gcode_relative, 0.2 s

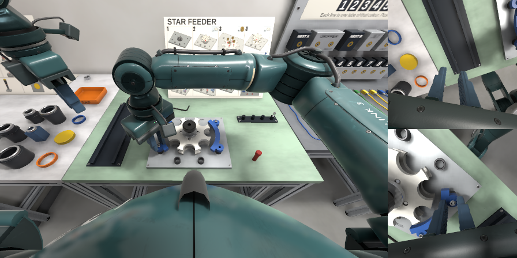R 334 102 54, 0 2 -100, -79 61 1, 18. L 373 290 161, -1 -1 -100, -57 -82 1, 22. Base. Head 0 49. Camera 108 0 374, 66 0 -75, 0 -100 0

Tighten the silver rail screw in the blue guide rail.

T1 G91 G1 X0.0 Y0.0 Z0.0 A0.0 B-0.2 C8.0 S1.6
